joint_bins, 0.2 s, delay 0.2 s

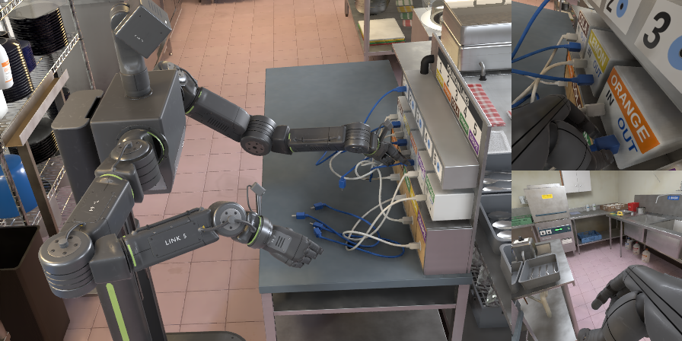R joints 94 106 -94 134 58 -42 97, 448 -365 360, 45 54 -71, 77 -64 0, 15, tips 12 20 105, 13 59 106, 5 36 62, -8 33 55, -18 32 50. L joints 48 3 -26 58 -18 -71 137, 741 176 195, 77 -22 -59, -3 -95 31, 4, tips 14 -28 104, 13 -51 106, 6 -38 52, -9 -36 47, -18 -36 42. Torso joints 813. Base. Camera 440 -1301 1178, -8 83 -55, 100 3 -9

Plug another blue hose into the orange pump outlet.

128 128 128 128 128 128 128 47 128 128 128 128 128 128 128 128 128 128 128 128 128 128 128 128 128 128 128 128 128 128 0 128 128 128 128 128 128 128 128 128 128 128 128 128 128 128 128 128 128 128
